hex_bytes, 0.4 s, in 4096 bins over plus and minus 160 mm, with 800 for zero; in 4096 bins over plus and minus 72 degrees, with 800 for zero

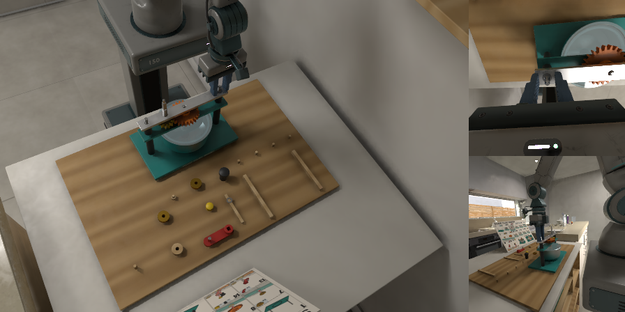R 44 772 640, 0 100 0, -83 0 -55, 26. Base. Camera 954, 9 87 49, 99 -11 0

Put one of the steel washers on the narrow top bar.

8138116B2800800800C4F800800800
